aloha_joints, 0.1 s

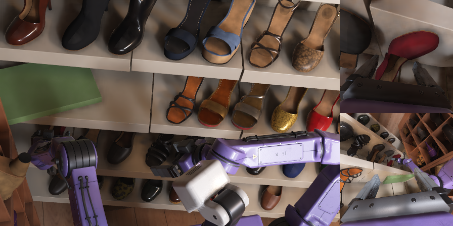R joints 151 40 84 131 97 65 -140, 326 29 413, 47 50 -73, -66 75 9, 94. L joints 116 2 -18 86 139 -39 -124, 684 341 57, 77 -15 -63, 19 98 0, 94. Torso joints 516. Camera -265 263 1479, 56 -21 -80, -21 -97 10
[2.023, 0.039, -0.317, 1.497, 2.422, -0.689, -2.170, 1.00, 2.639, 0.696, 1.459, 2.279, 1.702, 1.130, -2.444, 1.00, 0.516]

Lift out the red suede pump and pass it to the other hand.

[1.922, 0.055, -0.303, 1.307, 2.199, -0.622, -2.002, 1.00, 2.638, 0.696, 1.459, 2.279, 1.701, 1.130, -2.444, 1.00, 0.516]
